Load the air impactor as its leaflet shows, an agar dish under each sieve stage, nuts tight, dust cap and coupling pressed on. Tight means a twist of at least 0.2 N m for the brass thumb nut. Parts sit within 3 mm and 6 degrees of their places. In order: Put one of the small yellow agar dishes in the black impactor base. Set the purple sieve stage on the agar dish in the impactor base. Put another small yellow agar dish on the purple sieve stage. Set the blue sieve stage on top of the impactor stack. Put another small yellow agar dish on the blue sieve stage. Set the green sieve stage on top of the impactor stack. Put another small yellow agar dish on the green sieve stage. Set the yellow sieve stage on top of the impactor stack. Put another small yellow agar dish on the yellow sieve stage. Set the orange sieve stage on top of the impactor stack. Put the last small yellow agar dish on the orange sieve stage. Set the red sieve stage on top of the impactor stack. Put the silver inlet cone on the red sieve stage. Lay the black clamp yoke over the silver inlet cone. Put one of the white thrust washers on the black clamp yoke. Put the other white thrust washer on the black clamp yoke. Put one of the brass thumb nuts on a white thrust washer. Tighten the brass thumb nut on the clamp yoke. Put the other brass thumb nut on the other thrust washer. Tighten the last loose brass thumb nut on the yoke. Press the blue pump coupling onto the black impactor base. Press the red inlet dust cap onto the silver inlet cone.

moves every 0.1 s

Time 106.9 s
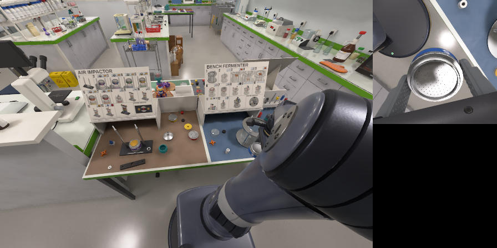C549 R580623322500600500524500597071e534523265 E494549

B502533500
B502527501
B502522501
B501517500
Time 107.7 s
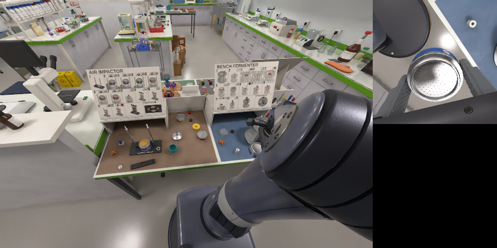C549 R580624322500600500524500597071e534523265 E494549

hold
hold
R487498504500501500500
R472496508
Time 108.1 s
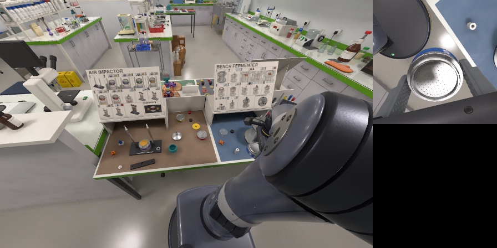C549 R576623323500600500525500597071e533523264 E494549

R458495511500502500500
R450496512500503501500
R446496513500503501500
R446495514500503501500
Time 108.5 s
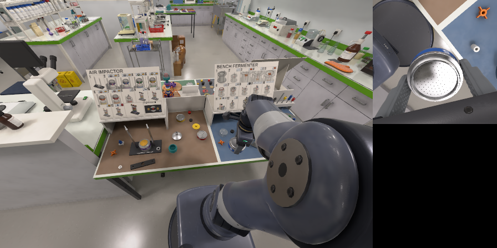C549 R555621328501600499529500596071e532523258 E494549

R447494514500503501500
R448493515500503501500
R447493516500503501500
R447494516500503501500
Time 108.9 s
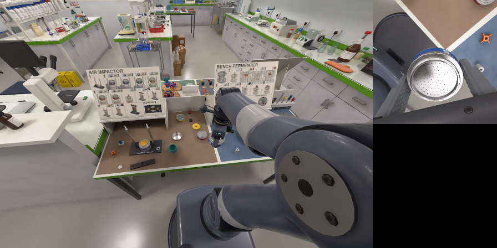C549 R532619335501600499533500594071e535523259 E494549

R446494515500503501500
R447495514500503501500
R447495514500503501500
R445496515500503501500
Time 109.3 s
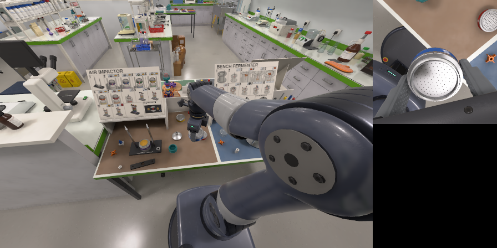C549 R509617341501600499537500593071e535523268 E494549

R446495515500503501500
R447494515500503501500
R447493516500503501500
R445494516500503501500
